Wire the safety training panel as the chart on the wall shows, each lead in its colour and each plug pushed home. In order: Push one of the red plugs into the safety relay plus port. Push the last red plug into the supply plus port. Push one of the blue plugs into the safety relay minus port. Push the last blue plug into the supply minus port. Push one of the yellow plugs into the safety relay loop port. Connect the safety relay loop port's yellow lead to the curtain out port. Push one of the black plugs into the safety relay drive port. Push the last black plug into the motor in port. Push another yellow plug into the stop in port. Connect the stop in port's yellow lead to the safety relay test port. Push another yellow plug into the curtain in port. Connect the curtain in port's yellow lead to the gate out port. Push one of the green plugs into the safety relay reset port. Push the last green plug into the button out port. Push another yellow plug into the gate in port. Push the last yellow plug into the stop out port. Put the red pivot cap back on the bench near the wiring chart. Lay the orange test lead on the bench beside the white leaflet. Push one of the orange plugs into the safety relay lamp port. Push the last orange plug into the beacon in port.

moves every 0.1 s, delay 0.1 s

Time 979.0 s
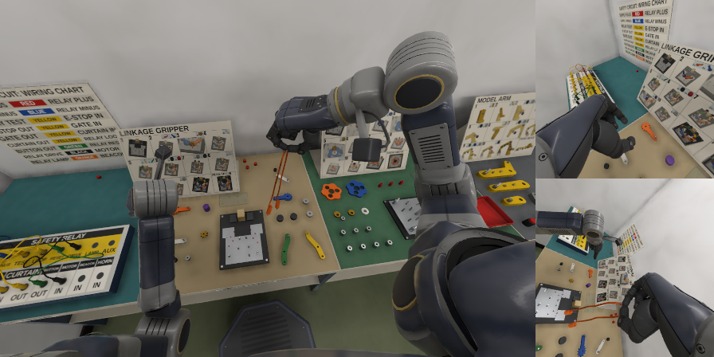C552 R510572325487597523406481530000t518539607i519552608m507545563r490543556l478542551e592584308 L422622326503591542600500492015t515474624i515432625m506457574r490460566l479461560e444633248 E489552

B505567506
B506568506
B506569506
B505570507
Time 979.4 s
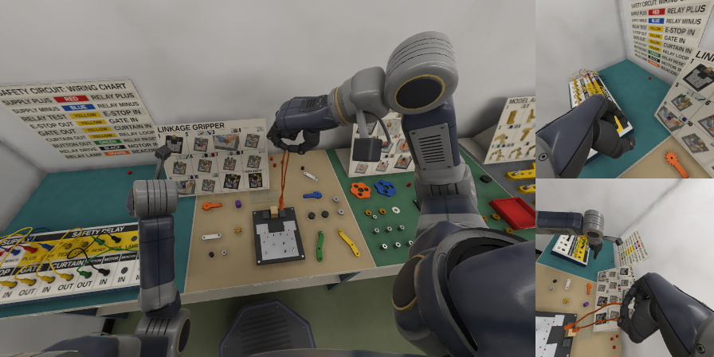C552 R510572326488597523406481530000t518539607i519552608m507545563r490543556l478542551e593584309 L422622326503591542600500492015t515474624i515432625m506457574r490460566l479461560e445633248 E489552

B505570507
B505569506
B505567506
B505565506
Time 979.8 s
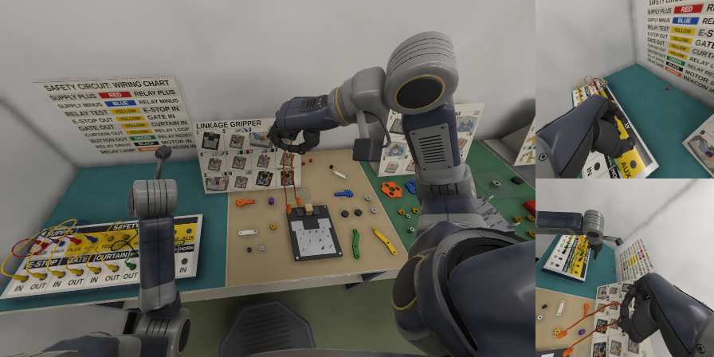C552 R510572325488597523406481530000t518539607i519552608m507545563r490543556l478542551e593584308 L422622326504590542600500492015t515474624i515432625m506457574r490460566l479461560e445633248 E489552

B505562506
B505559506
B504555505
B504551504
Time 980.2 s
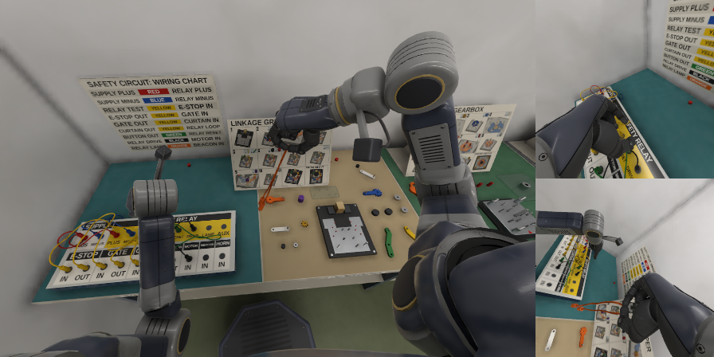C552 R510572326488597523406481530000t518539607i519552608m507545563r490543556l478542551e593584309 L422622326504591542600500492015t515474624i515432625m506457574r490460566l479461560e446633248 E489552

B504546504
B503541504
B503535504
B503529503
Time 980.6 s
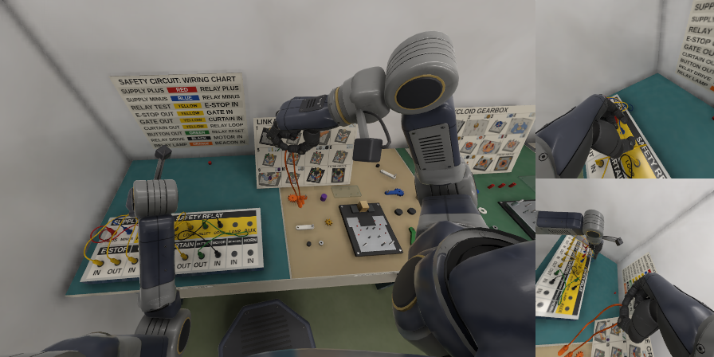C552 R510572325488597523406481530000t518539607i519552608m507545563r490543556l478542551e592584309 L422622326504590542600500492015t515474624i515432625m506457574r490460566l479461560e444633248 E489552

B502524502
B501518501
B501511501
hold
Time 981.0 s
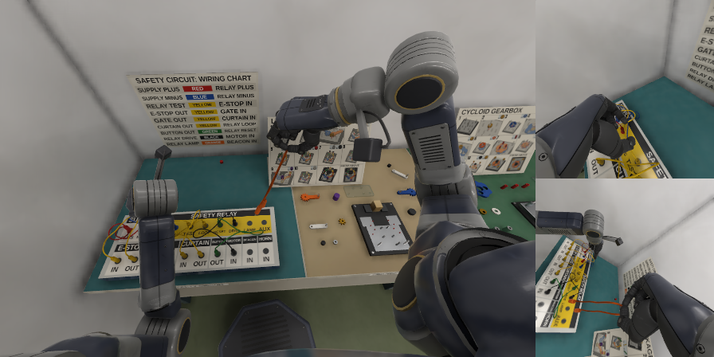C552 R510572326488597523406481530000t518539607i519552608m507545563r490543556l478542551e594584308 L422622326504591542600500491015t515474624i515432625m506457574r490460566l479461560e446633248 E489552

hold
hold
hold
hold
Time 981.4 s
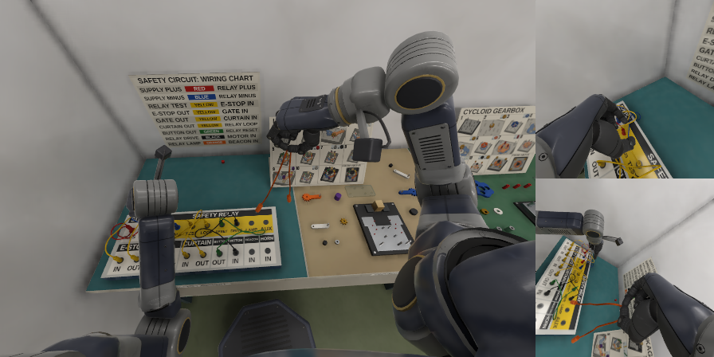C552 R510572326488597523406481530000t518539607i519552608m507545563r490543556l478542551e592584308 L422622326504591542600500492015t515474624i515432625m506457574r490460566l479461560e445633248 E489552

hold
hold
hold
hold
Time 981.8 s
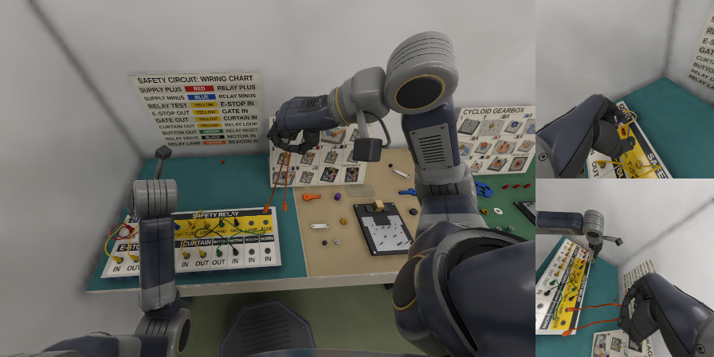C552 R510572326488597523406481530000t518539607i519552608m507545563r490543556l478542551e593584309 L422622326504591542600500492015t515474624i515432625m506457574r490460566l479461560e445633248 E489552

hold
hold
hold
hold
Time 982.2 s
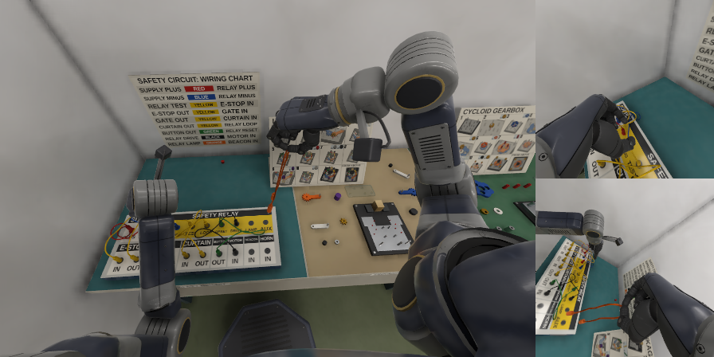C552 R510572326488597523406481530000t518539607i519552608m507545563r490543556l478542551e593584308 L422622326504591542600500492015t515474624i515432625m506457574r490460566l479461560e445633248 E489552

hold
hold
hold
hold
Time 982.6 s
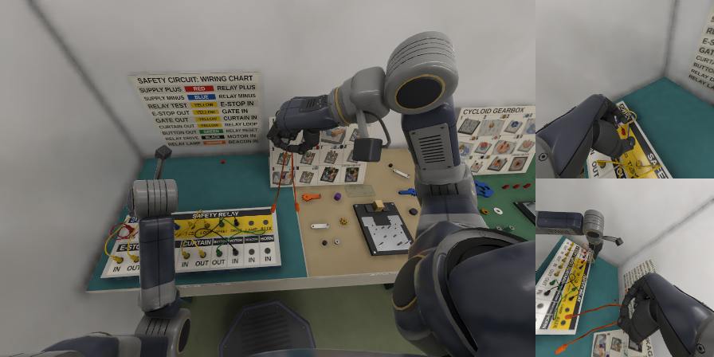C552 R510572326488597523406481530000t518539607i519552608m507545563r490543556l478542551e593584308 L422622326504591542600500492015t515474624i515432625m506457574r490460566l479461560e445633248 E489552

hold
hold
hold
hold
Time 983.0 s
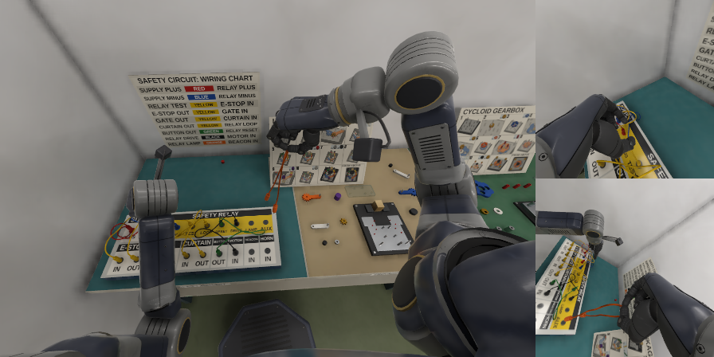C552 R510572326488597523406481530000t518539607i519552608m507545563r490543556l478542551e593584308 L422622326504591542600500492015t515474624i515432625m506457574r490460566l479461560e445633248 E489552

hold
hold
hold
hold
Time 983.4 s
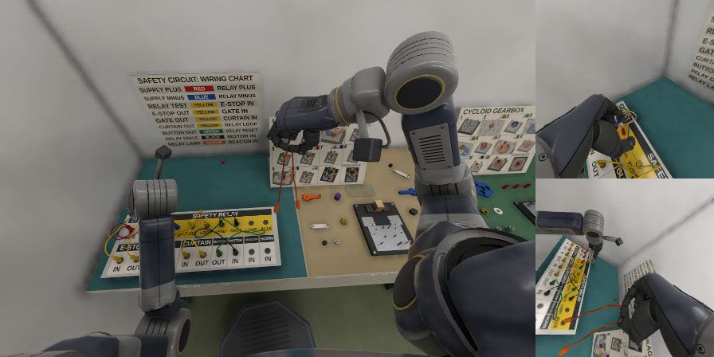C552 R510572326488597523406481530000t518539607i519552608m507545563r490543556l478542551e593584308 L422622326504591542600500492015t515474624i515432625m506457574r490460566l479461560e445633248 E489552

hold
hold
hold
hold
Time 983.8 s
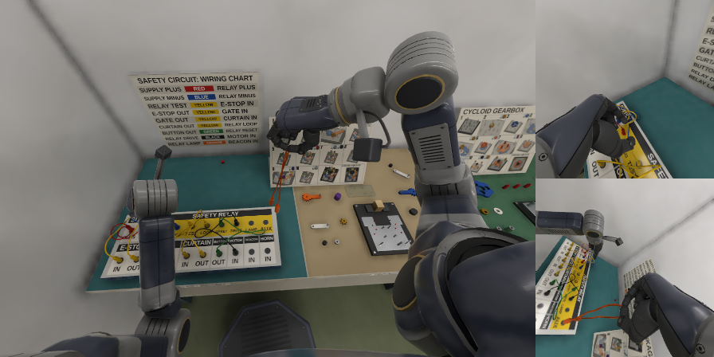C552 R510572326488597523406481530000t518539607i519552608m507545563r490543556l478542551e593584308 L422622326504591542600500492015t515474624i515432625m506457574r490460566l479461560e445633248 E489552

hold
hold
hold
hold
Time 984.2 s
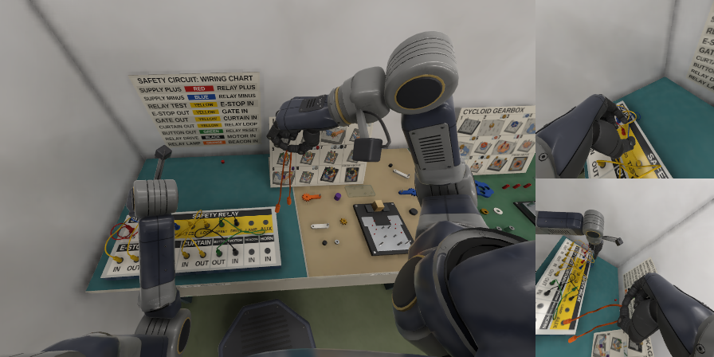C552 R510572326488597523406481530000t518539607i519552608m507545563r490543556l478542551e593584308 L422622326504591542600500492015t515474624i515432625m506457574r490460566l479461560e445633248 E489552

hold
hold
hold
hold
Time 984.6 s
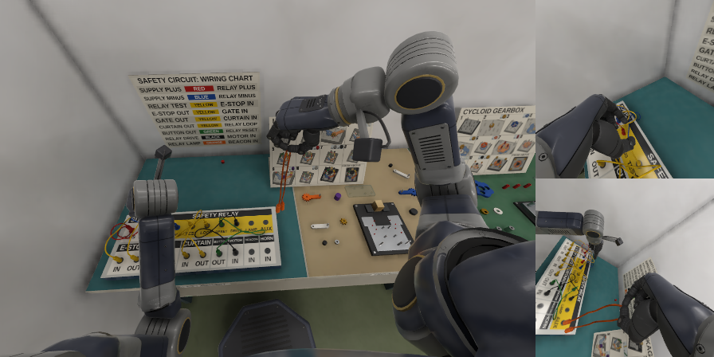C552 R510572326488597523406481530000t518539607i519552608m507545563r490543556l478542551e593584308 L422622326504591542600500492015t515474624i515432625m506457574r490460566l479461560e445633248 E489552

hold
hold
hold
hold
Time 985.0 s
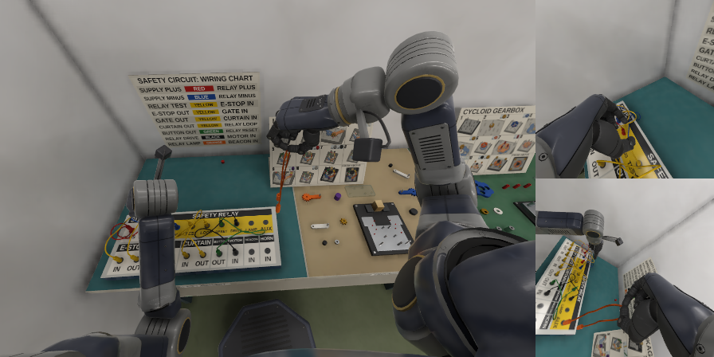C552 R510572326488597523406481530000t518539607i519552608m507545563r490543556l478542551e593584308 L422622326504591542600500492015t515474624i515432625m506457574r490460566l479461560e445633248 E489552

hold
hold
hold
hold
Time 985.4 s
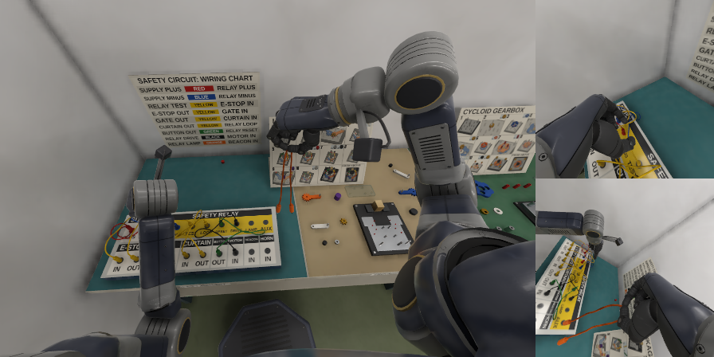C552 R510572326488597523406481530000t518539607i519552608m507545563r490543556l478542551e593584308 L422622326504591542600500492015t515474624i515432625m506457574r490460566l479461560e445633248 E489552

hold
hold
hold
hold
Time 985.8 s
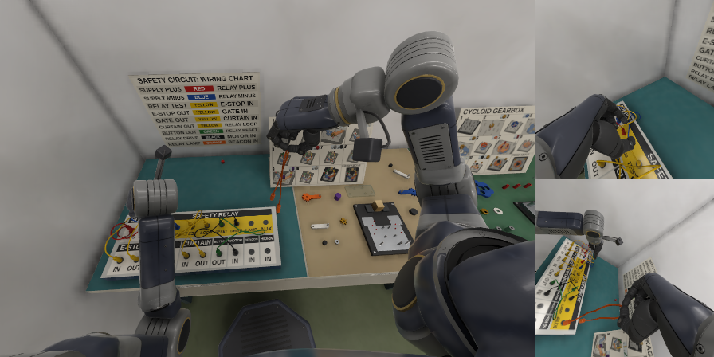C552 R510572326488597523406481530000t518539607i519552608m507545563r490543556l478542551e593584308 L422622326504591542600500492015t515474624i515432625m506457574r490460566l479461560e445633248 E489552

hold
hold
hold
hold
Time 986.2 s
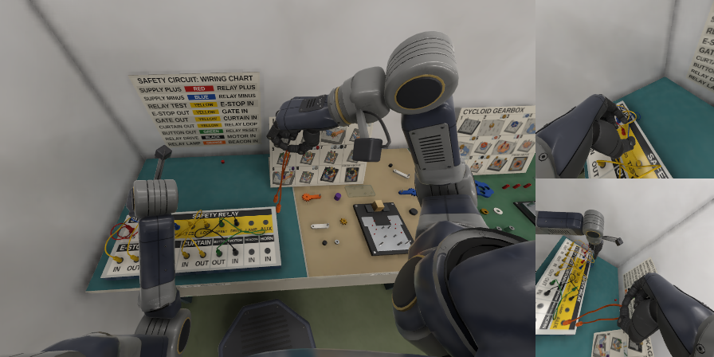C552 R510572326488597523406481530000t518539607i519552608m507545563r490543556l478542551e593584308 L422622326504591542600500492015t515474624i515432625m506457574r490460566l479461560e445633248 E489552

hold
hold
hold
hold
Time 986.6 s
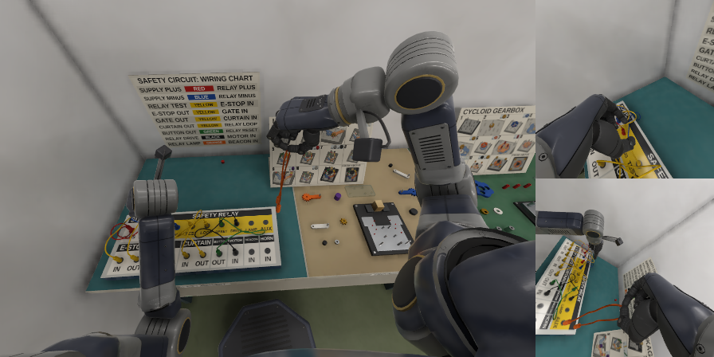C552 R510572326488597523406481530000t518539607i519552608m507545563r490543556l478542551e593584308 L422622326504591542600500492015t515474624i515432625m506457574r490460566l479461560e445633248 E489552

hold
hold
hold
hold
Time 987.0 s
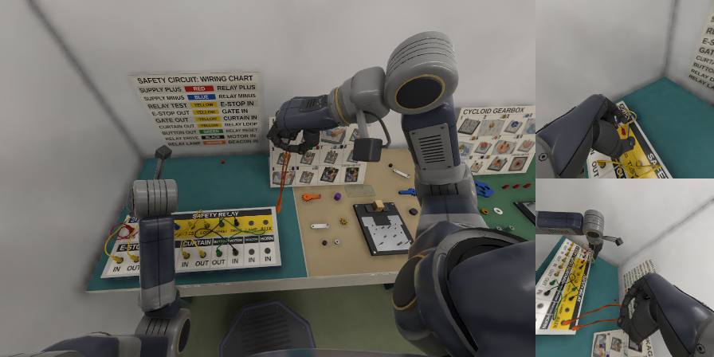C552 R510572326488597523406481530000t518539607i519552608m507545563r490543556l478542551e593584308 L422622326504591542600500492015t515474624i515432625m506457574r490460566l479461560e445633248 E489552

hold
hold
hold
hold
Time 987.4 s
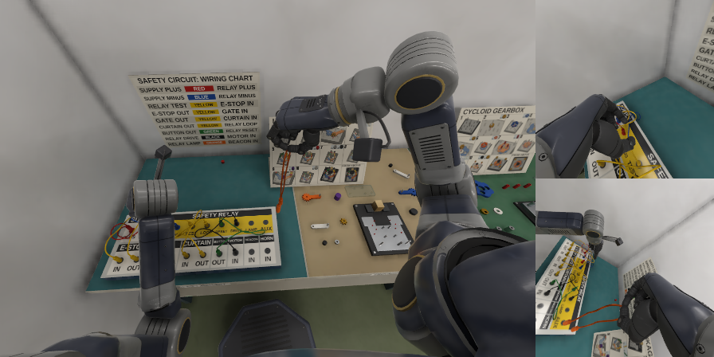C552 R510572326488597523406481530000t518539607i519552608m507545563r490543556l478542551e593584308 L422622326504591542600500492015t515474624i515432625m506457574r490460566l479461560e445633248 E489552

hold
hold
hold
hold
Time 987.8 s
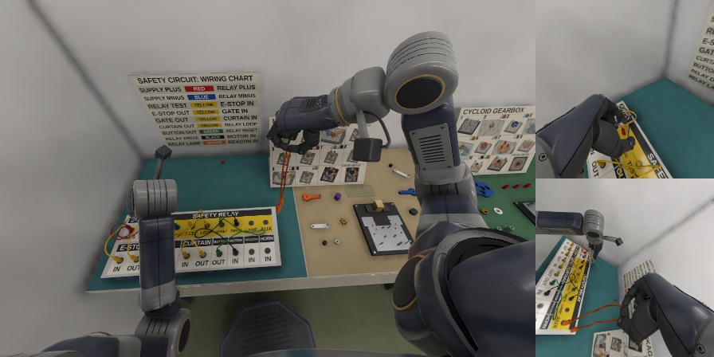C552 R510572326488597523406481530000t518539607i519552608m507545563r490543556l478542551e593584308 L422622326504591542600500492015t515474624i515432625m506457574r490460566l479461560e445633248 E489552

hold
R498499499 L498499499
R490499503500500501500 L489499498
R481499507499501501500 L479499497
R472499511499501501500 L470499497
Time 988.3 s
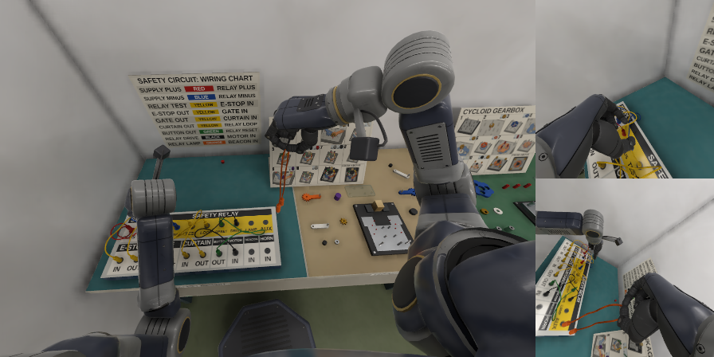C552 R507572327487597522407480530000t518539607i519552608m507545563r490543556l478542551e590583311 L419622326504591542600500491015t515474624i515432625m506457574r490460566l479461560e444633248 E489552

R466498514499500501500 L465499497
R464498515 L465499496
R464498514500501501500 L468499496
R464498514 L474500497
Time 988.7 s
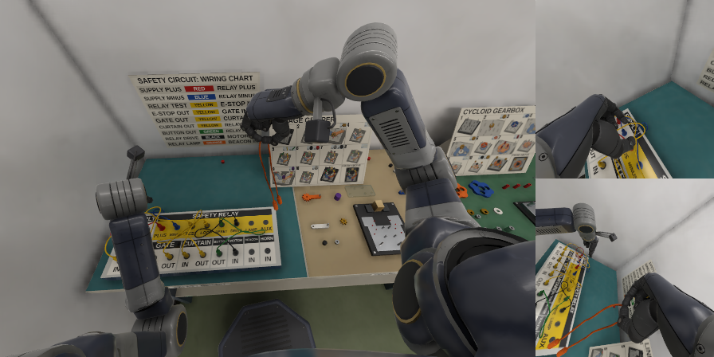C552 R493572334486597520407480531000t518539607i519552608m507545563r490543556l478542551e579579318 L404622325504591542600500491015t515474624i515432625m506457574r490460566l479461560e443633249 E489552

R464498514e475490513 L480501497
R465499515500500502500e477490510 L489500498
R465499515
R465499515
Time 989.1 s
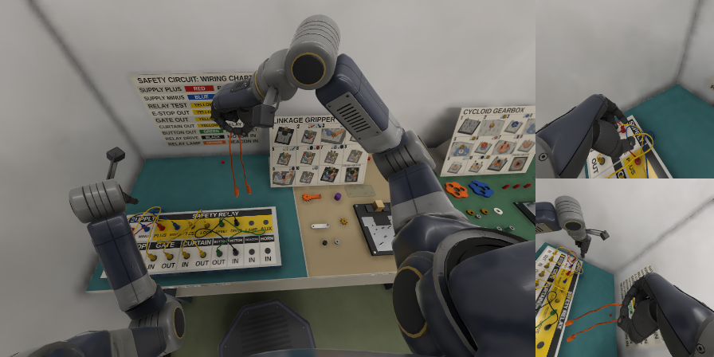C552 R476571341485597520407479532000t518539607i519552608m507545563r490543556l478542551e568574324 L397622324504590542600500491015t515474624i515432625m506457574r490460566l479461560e442633249 E489552

R465499515
R464499515
R464500514500500501500
R465500514
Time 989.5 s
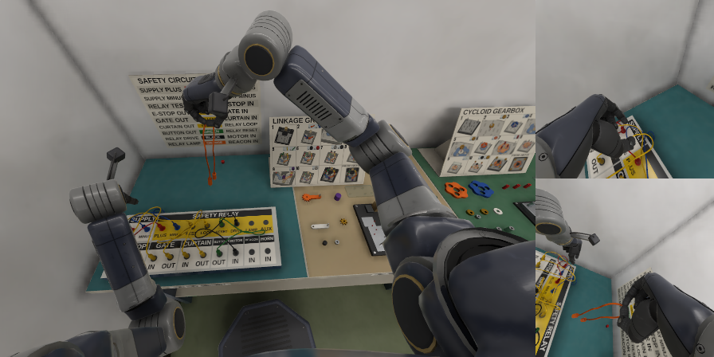C552 R462571347485597520407479531000t518539607i519552608m507545563r490543556l478542551e558572326 L397622324504591542600500492015t515474624i515432625m506457574r490460566l479461560e442633249 E489552

R465500515500501502500
R465501515e471493500
R466502515e471490499
R466502515e470491497
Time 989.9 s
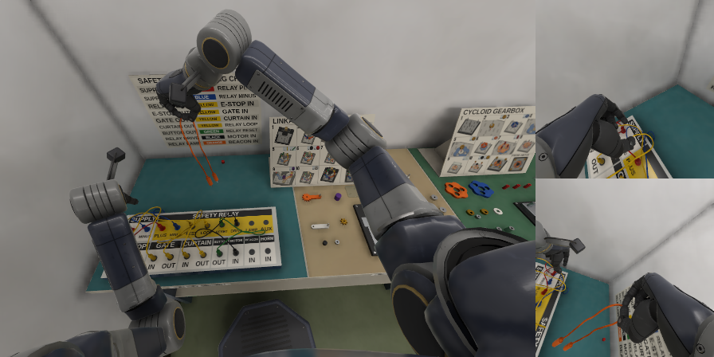C552 R444572355484597519408478532000t518539607i519552608m507545563r490543556l478542551e541567326 L397622324504591542600500492015t515474624i515432625m506457574r490460566l479461560e442633249 E489552

R466504515500500502500e468492496
R466506515
R466508514
R468511514500501502500
